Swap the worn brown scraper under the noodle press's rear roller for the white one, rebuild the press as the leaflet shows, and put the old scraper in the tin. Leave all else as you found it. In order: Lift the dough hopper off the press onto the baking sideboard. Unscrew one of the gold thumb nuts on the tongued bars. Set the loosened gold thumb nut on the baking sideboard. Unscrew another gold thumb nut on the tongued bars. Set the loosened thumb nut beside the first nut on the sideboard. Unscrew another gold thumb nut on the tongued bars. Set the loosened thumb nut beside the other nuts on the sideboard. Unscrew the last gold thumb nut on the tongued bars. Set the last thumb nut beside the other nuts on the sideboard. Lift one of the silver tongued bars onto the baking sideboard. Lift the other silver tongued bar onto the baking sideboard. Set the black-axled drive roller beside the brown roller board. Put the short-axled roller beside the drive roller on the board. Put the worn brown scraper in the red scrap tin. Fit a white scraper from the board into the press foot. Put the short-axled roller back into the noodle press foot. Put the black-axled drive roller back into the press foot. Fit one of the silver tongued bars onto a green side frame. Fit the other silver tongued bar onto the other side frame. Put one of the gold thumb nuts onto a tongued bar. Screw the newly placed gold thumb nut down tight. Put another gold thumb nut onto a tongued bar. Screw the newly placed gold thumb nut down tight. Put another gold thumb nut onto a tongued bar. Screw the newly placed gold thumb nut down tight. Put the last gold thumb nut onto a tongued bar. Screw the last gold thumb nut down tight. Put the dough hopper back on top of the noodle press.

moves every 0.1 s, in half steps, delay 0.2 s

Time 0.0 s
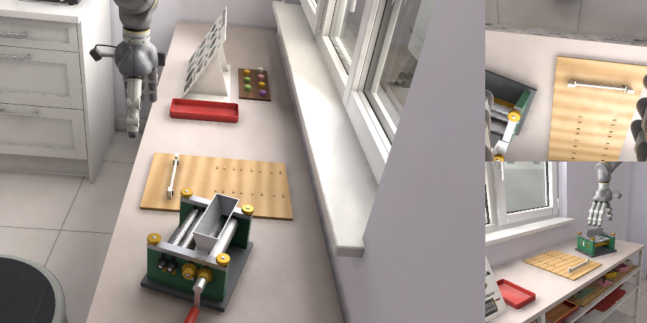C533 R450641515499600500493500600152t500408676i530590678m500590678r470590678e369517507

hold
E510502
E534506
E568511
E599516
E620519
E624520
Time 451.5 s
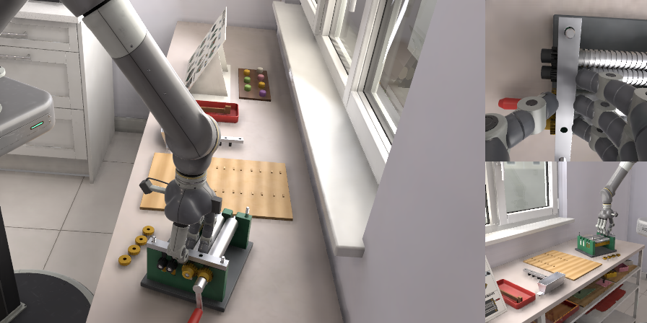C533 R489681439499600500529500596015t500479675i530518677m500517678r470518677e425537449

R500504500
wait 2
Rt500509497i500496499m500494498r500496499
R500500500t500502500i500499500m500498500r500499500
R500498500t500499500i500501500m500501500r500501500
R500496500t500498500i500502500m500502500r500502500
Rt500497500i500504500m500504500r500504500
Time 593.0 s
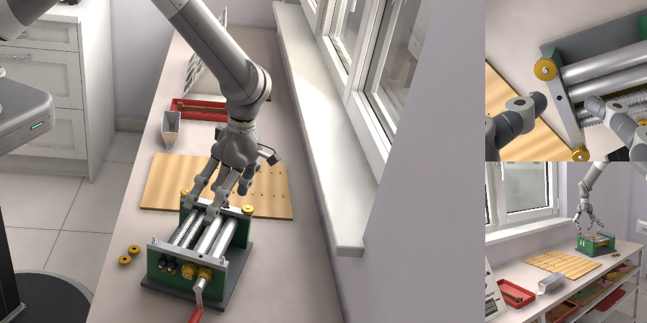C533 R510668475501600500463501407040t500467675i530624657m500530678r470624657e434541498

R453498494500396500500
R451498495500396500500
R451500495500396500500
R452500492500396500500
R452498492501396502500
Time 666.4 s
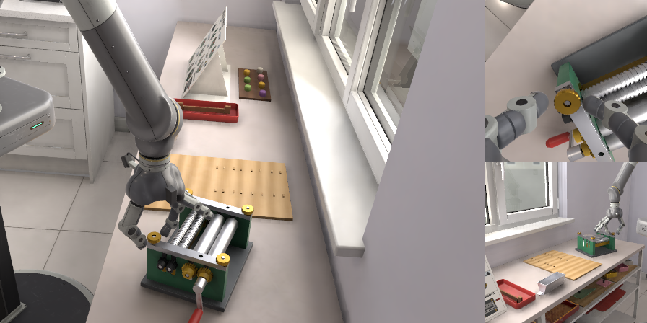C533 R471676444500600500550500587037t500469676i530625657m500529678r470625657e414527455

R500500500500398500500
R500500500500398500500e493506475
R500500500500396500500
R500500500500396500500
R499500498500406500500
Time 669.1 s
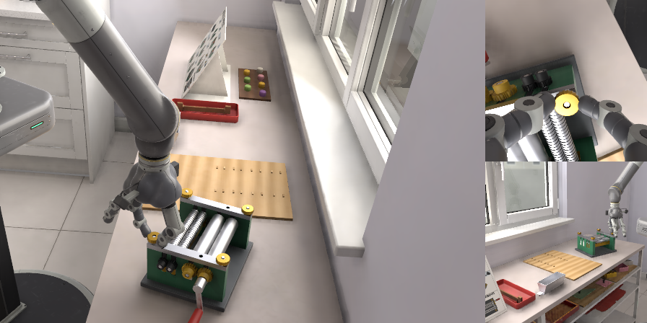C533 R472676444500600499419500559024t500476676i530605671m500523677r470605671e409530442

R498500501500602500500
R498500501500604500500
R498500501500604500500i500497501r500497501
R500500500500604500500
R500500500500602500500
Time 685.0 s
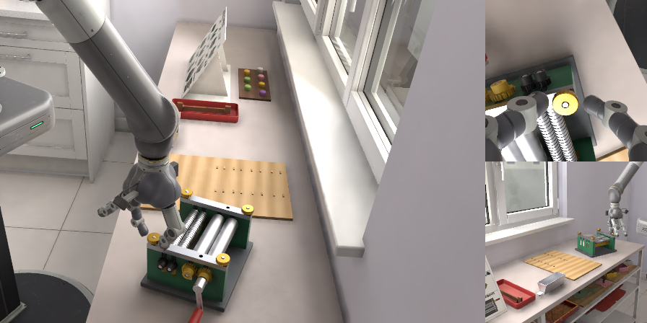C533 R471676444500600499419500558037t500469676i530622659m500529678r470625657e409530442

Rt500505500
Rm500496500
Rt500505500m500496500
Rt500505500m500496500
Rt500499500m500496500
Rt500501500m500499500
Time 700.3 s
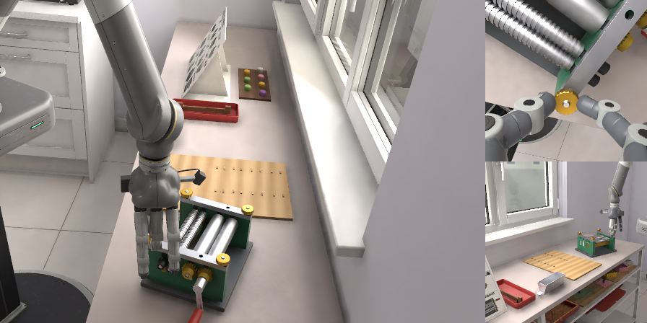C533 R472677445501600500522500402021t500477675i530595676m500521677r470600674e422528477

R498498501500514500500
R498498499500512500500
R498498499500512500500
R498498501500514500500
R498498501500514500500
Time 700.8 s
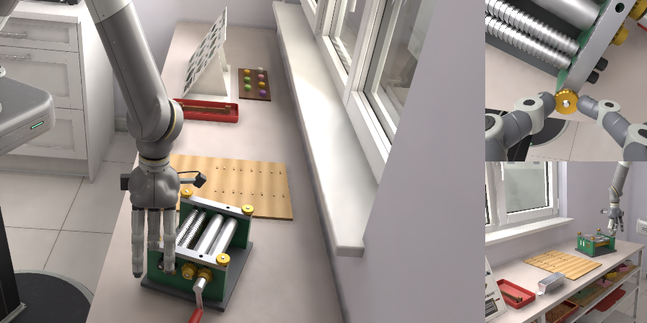C533 R472677445501600500512500401021t500477675i530595676m500521677r470600674e422528478

R498498501500512500500
R498498501500512500500
R500500500500500500500
hold
hold
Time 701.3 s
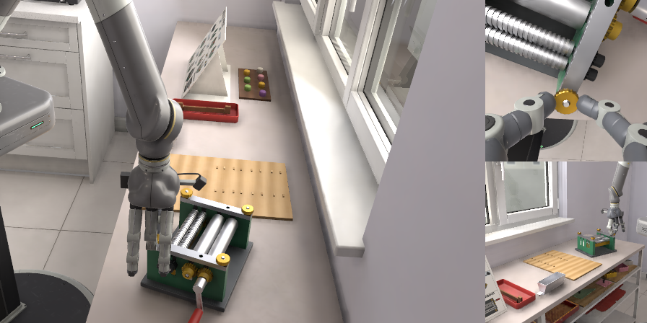C533 R472677445501600500506499400021t500477675i530595676m500521677r470600674e423528479

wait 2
Rt500520492m500468485r500499500
Rt500510497m500484494
Rt500499500m500500501r500501500
Rt500498500m500501500r500501500
Rt500497500m500502500
Rt500497499m500503499
Rt500494500i500510495m500506500r500508495
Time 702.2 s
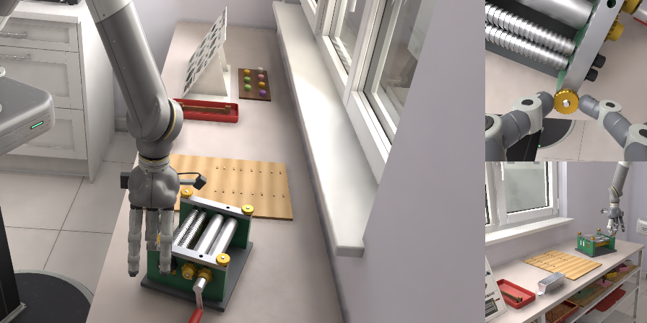C533 R472677445501600500506499400027t500474676i530595676m500524678r470600674e422528479

Rt500494500i500517491m500506500r500513492
Ri500517490r500514491
Ri500516489r500513491
Ri500514489r500510492
R498496501i500511491r500508493
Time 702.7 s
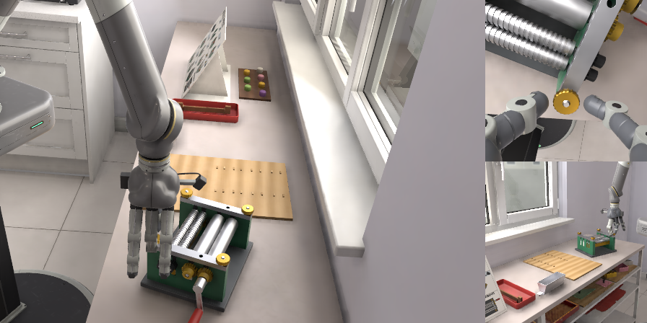C533 R472677445501600500506500400039t500468675i530612666m500530678r470615665e422528479

R498490501i500507494r500505496
R500490500i500504497
hold
Rr500505496
hold
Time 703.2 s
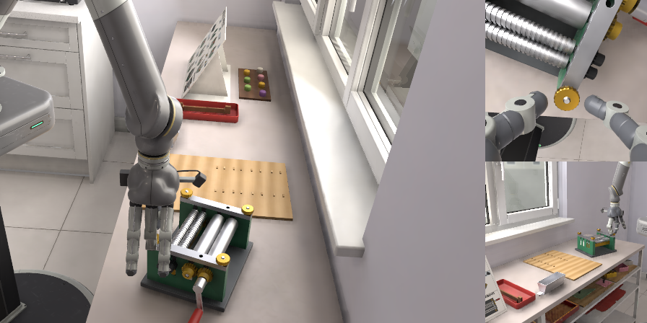C533 R472675445501600500506500400039t500468675i530625657m500530678r470621660e421527479

hold
hold
hold
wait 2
R500484500500498500500t500494500m500506500
R501468502502496499500t500490500m500510500
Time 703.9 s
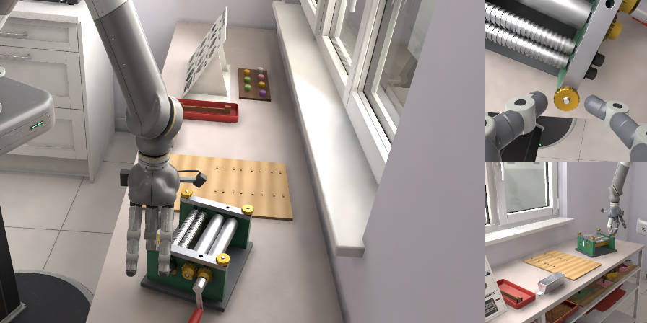C533 R472675445501600500506500400040t500468675i530625657m500531678r470625657e421527479

R499454511502492501500
R498450523501486502500
R498460546500480500500
R496472569500476500500
R496482590500474500500
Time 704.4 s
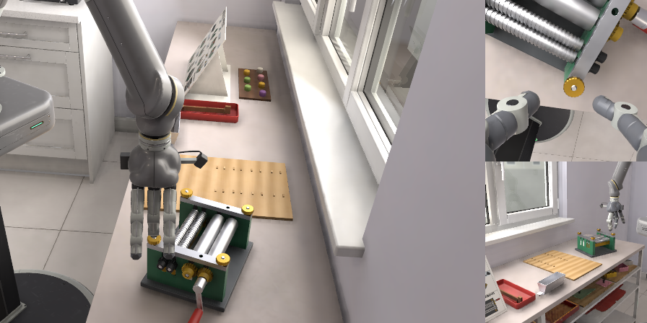C533 R471664453501600501519500402059t500458675i530625657m500540678r470625657e412522482

R496488601501474502500
R496492601501474502500
R498496598500474500500
R498498592500474500500
R495500588501474502500
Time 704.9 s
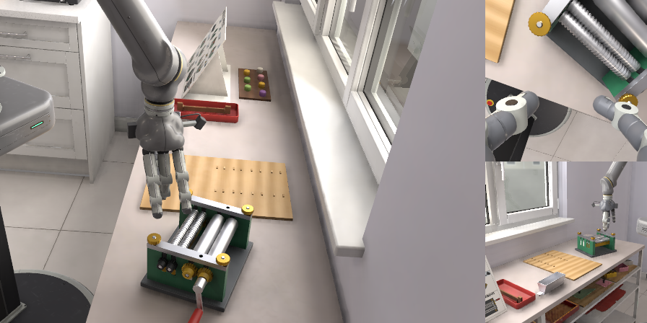C533 R470661478501600500541500409059t500458675i530625657m500540678r470625657e404518489

R496502586502474501500
R496502586502476499500
R496502586500476500500
R496502586500476500500
R495504588502476499500
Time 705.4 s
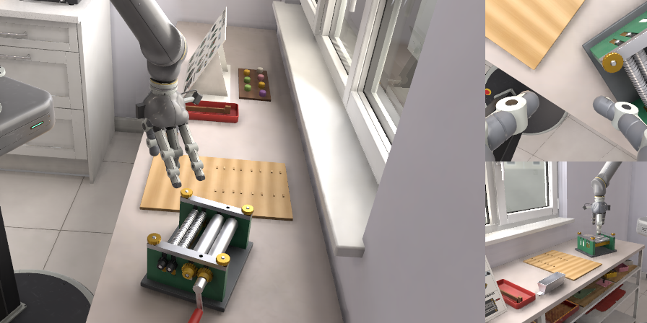C533 R468661504500600500564500423059t500458675i530625657m500540678r470625657e403518496

R495506588502474499500
R496506586500474500500
R496508586500476500500
R495508586502476499500
R495506586502476499500
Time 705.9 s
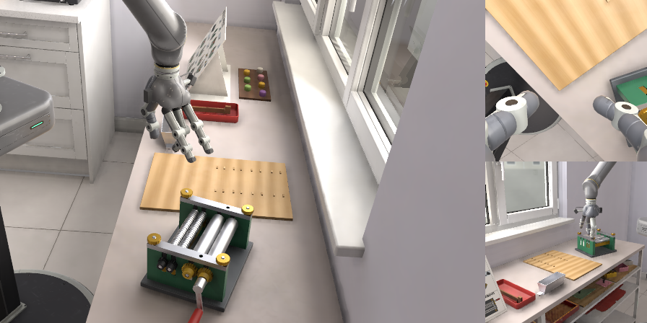C533 R467663526500600500579500439059t500458675i530625657m500540678r470625657e404520504

R493506587502476499500
R495506586502476499500
R495508586500476500500
R495508586500478500500
R495508586502478499500
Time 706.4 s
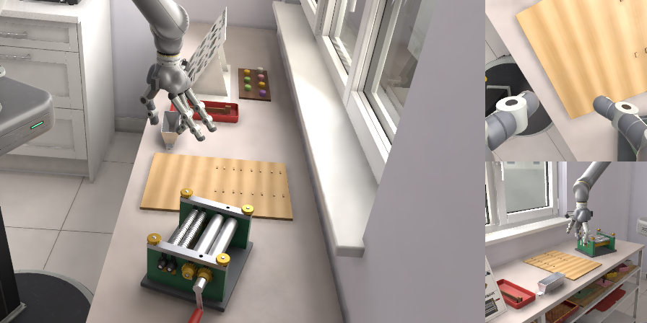C533 R465665551500600500591500459059t500458675i530625657m500540678r470625657e407525514

R496510584502478499500
R496510584500478500500
R496510586500478500500e508530545
R496512590502478499500
R496514592502480499500
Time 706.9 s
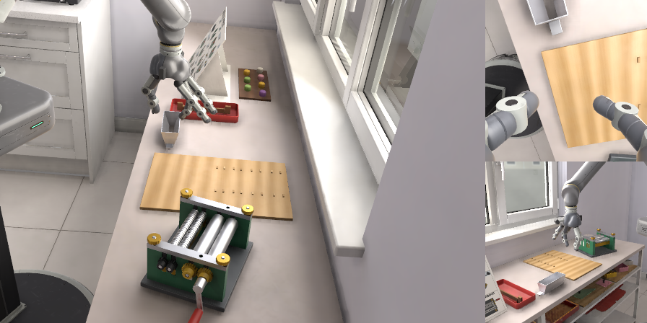C533 R464668575500600500598500479059t500458675i530625657m500540678r470625657e410532525

R497516594502480499500
R497518594502478499500
R495522588502480499500
R496530576502484499500
R497542559502488499500
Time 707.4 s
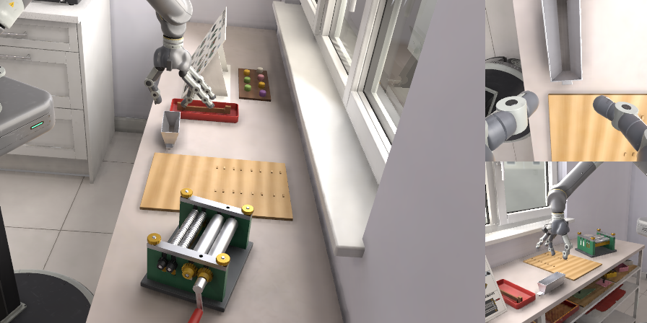C533 R462673600500600500600500499059t500458675i530625657m500540678r470625657e413544538

R500552539502492499500
R499548521502494499500
R500536508
R501518502
hold
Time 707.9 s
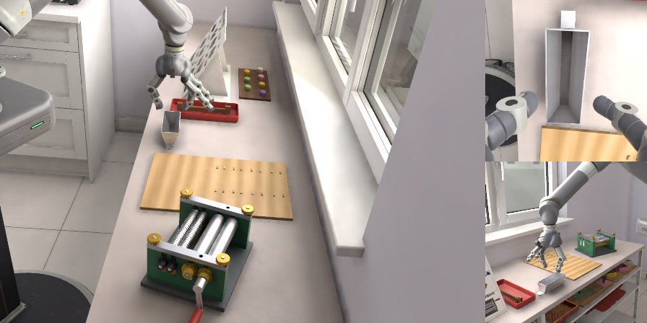C533 R462685610499600501600501507059t500458675i530625657m500540678r470625657e416555546

hold
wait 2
Rt500499500m500501500
Rt500492503i500495504m500508502r500495504
Rt500476505i500485511m500523504r500484511
Rt500461503i500474517m500534502r500474517
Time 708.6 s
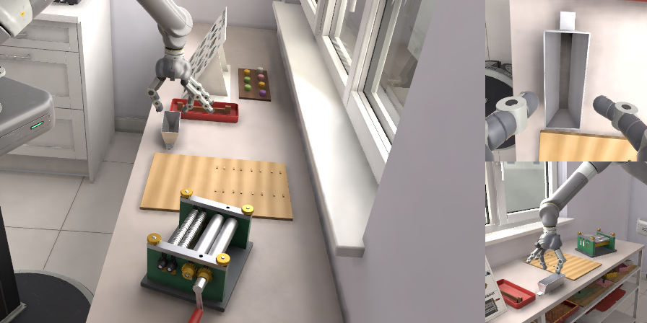C533 R462685611499600501600500507060t500458675i530625657m500541678r470625657e417555546

Rt500458498i500472517m500541498r500472517
Rt500470496i500479511r500480511
Rm500517497
Rt500491497
Rt500496499
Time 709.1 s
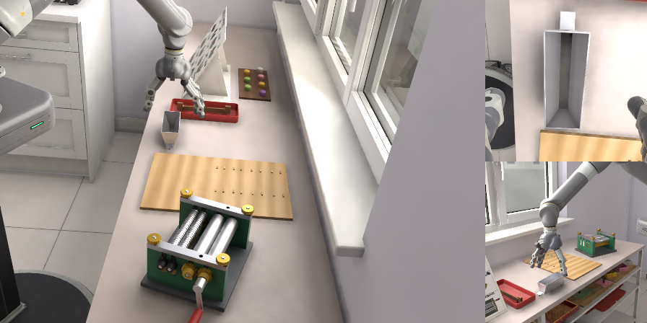C533 R462685611499600501600500507152t500411677i530592677m500589679r470592677e417555546

R500500500t500502499i500495500m500496500r500495500
R500504500t500511500i500487501m500488500r500487501
R498510501i500488500r500488500
R498518499t500510499i500488500m500490499r500489500
R498526499t500508499i500489499m500490499r500490499
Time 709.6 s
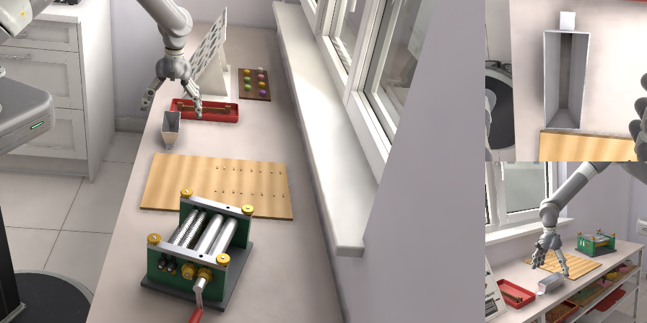C533 R462686611499600501600500507144t500415677i530582679m500582679r470582679e417556547

R498528499t500507500i500489500m500489500r500489500
R500528500499500498500t500506500i500488500m500488500r500489500
R500528500t500507500i500488500m500488500r500488500
R498530501t500508500i500488500m500488500r500489500
R500528500t500508499i500488500m500488500r500489500
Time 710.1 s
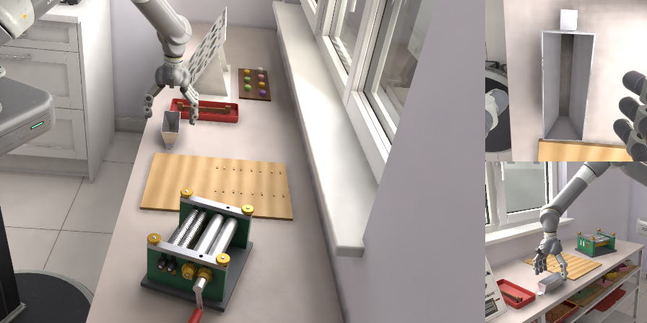C533 R461694610500600500600500507114t500427676i530562678m500564678r470564678e418560549

R500526500t500509499i500495500m500488500r500489500
R499520498t500510500i500495500m500495500r500495500
R500512500t500510500i500496500m500495500r500495500
R499506498t500511500
Rt500499500i500499500m500499500r500499500
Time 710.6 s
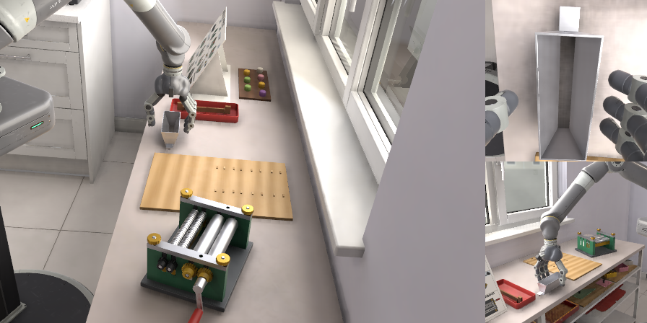C533 R461700611500600501600500507090t500438676i530552678m500551678r470551678e419564550

Rt500505500i500496500m500495500r500496500
Rt500503500i500499500m500499500r500499500
hold
Rt500505500i500496500m500497500r500496500
Rt500505500i500495500m500495500r500495500
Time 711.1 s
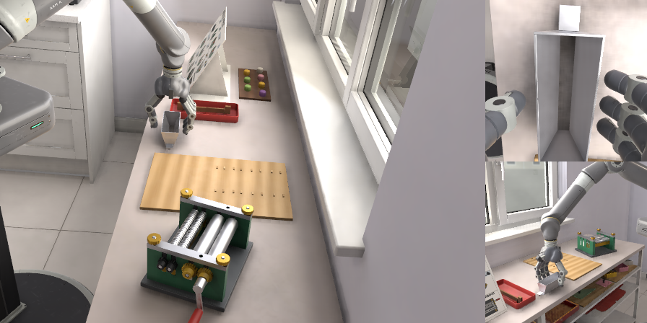C533 R461701610500600501600500507079t500445676i530548678m500547678r470548678e419564550

Rt500505500i500495500r500495500
Rt500505500i500495500m500495500r500495500
Rt500505500i500495500m500495500r500495500
Rt500505500i500495500m500495500r500495500
Rt500505500i500495500m500495500r500495500
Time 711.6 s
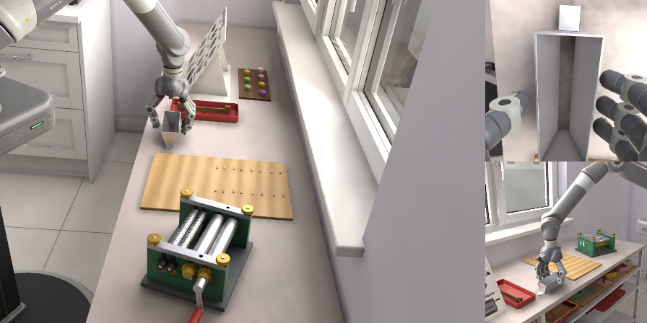C533 R461701610500600501600500507068t500451676i530542678m500542678r470542678e419564550

Rt500505500i500495500m500495500r500495500
Rt500505500i500495500m500495500r500494500
Rt500505500i500495500m500495500r500494500
Rt500505500i500495500m500495500r500494500
Rt500505500i500495500m500495500r500494500
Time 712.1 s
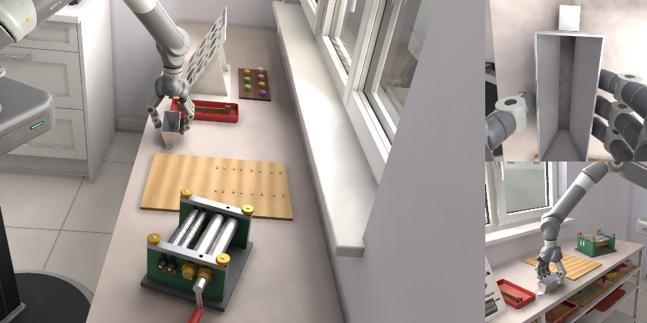C533 R461701610500600501600500507053t500458676i530535678m500534678r470534678e419564550

Rt500506500i500495500m500495500r500494500
Rt500501500i500495500m500495500r500499500
Rt500506499i500498499m500498499r500497499
Rt500511497i500496498m500496498r500494498
Rt500517496i500494498m500493498r500491498
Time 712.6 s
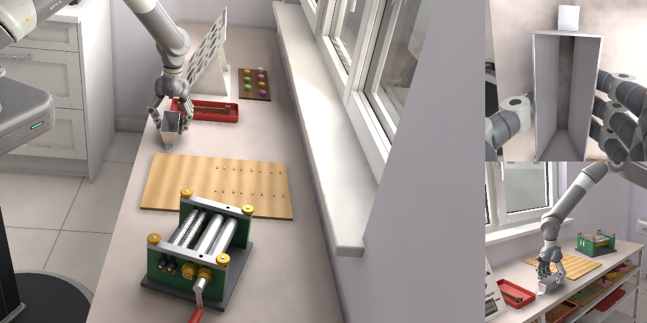C533 R461701610500600501600500507046t500461677i530530679m500530679r470530679e419564550

Ri500493498r500492498
Ri500492498m500492498r500491497
hold
hold
R500484500r500491498
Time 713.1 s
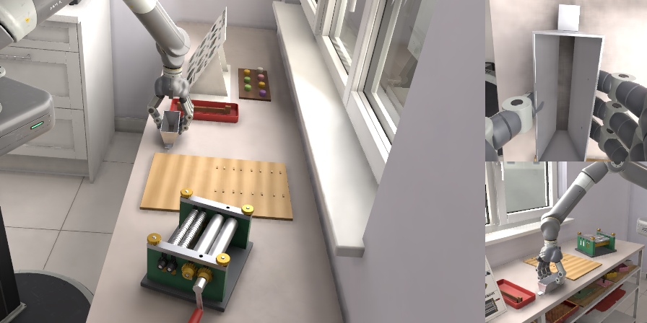C533 R461701610500600501600500507043t500463676i530530678m500530678r470529678e419564550

R500468500
R500444500
R501428498
R504426484
R508436467499502502500
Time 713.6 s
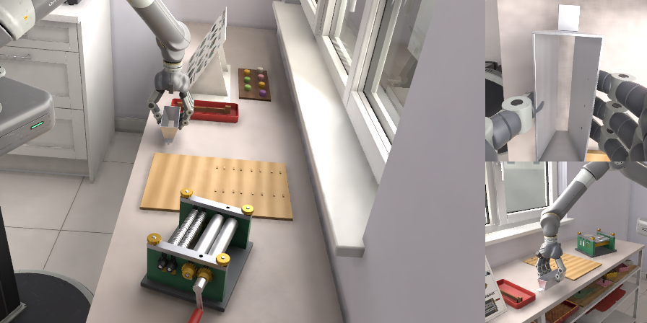C533 R461692610500600501600500507043t500463676i530530678m500530678r470529678e417557547

R514442446499504502500
R518446431500504500500
R520450420500506500500
R521456416499506502500
R523464417499506502500
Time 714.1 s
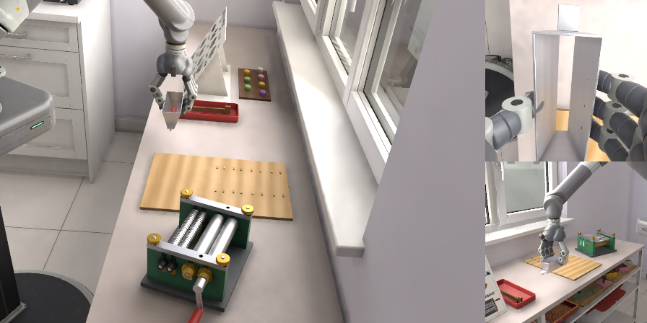C533 R465674595500600501600500503043t500463676i530530678m500530678r470529678e415543535

R522470421498506501500
R521474424498506501500
R519476424498506501500
R521478424500506500500
R521480424500506500500
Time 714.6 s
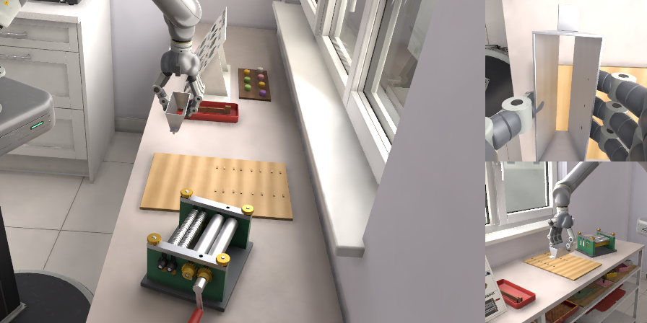C533 R472666573500600501600500497043t500463676i530530678m500530678r470529678e414533522

R520482422498506501500
R520482420498506501500
R522482419500506500500
R523484417500506500500
R523484417498506501500
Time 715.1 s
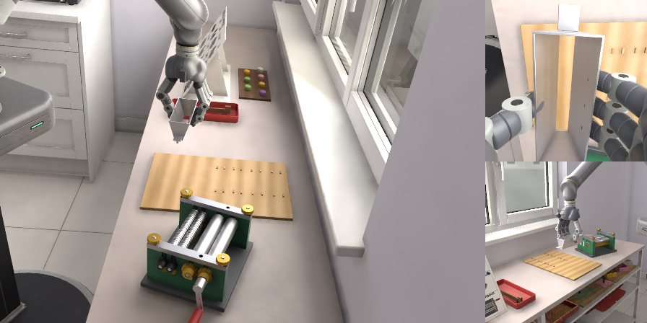C533 R477661553500600501600500492043t500463676i530530678m500530678r470529678e413527511

R521486418499506502500
R523486417500506500500
R522488415500506500500
R523490417498506501500
R524490419498506501500
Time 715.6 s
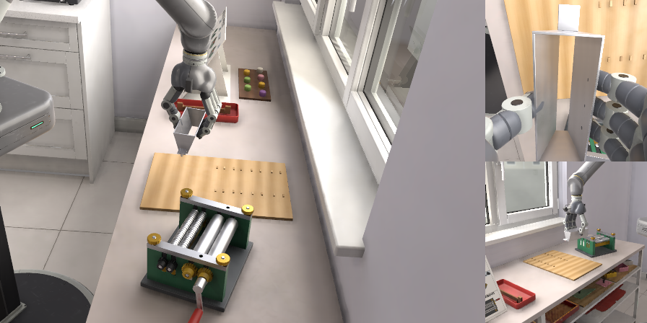C533 R484657530500600501599500487043t500463676i530530678m500530678r470529678e413524501

R524492419500506500500
R523494417500506500500
R522496415498506501500
R522496415498506501500
R522500413500506500500
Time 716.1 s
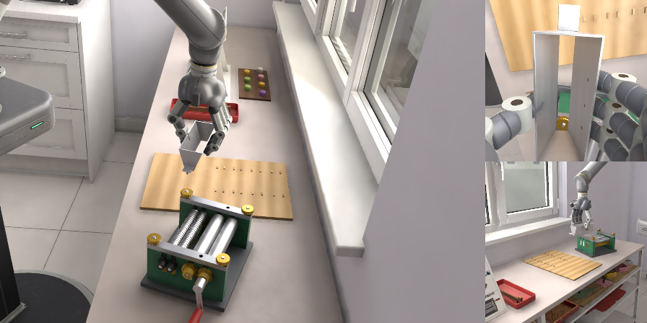C533 R491655508500600501598500481043t500463676i530530678m500530678r470529678e415524493

R523502411500508500500
R524502406500508500500
R524504406499506498500
R526506412499506498500
R524506419
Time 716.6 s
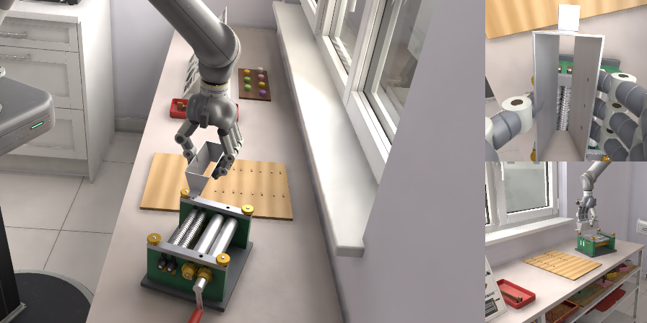C533 R498656483500600501597501475043t500464676i530530678m500530678r470529678e420527484

R521508426498504501500
R516514436e522518484
R511534449500502500500
R509550464
R505548480
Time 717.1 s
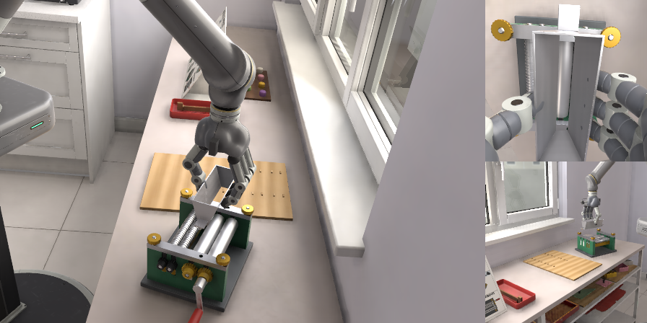C533 R503659462500600501596501471043t500464676i530530678m500530678r470529678e427532477

R501534496499500498500
R498516501
hold
hold
hold
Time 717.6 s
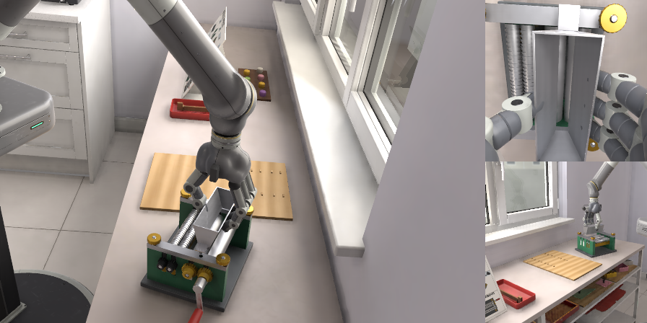C533 R504669459500600501596500471043t500464676i530530678m500530678r470529678e431536476

hold
R498502501
R498506501
R498508501
R500506500
R500506500
